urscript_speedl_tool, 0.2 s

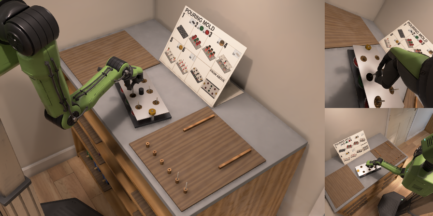R -110 1024 1194, 9 100 4, 41 -8 91, 0, tips 17 37 107, 19 51 108, 7 43 71, -10 41 62. Base. Camera 1120, 1 69 72, 100 -1 0

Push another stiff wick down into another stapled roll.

speedl(in_tool([0.003, -0.002, 0.015, 0.00, 0.00, 0.00]), a=5)
rq_move(255)
set_thumb([0.000, 0.000, 0.000])
set_index([0.000, 0.000, 0.000])
set_middle([0.000, 0.000, 0.000])
set_ring([0.000, 0.000, 0.000])
set_base([0.000, 0.000, 0.00])
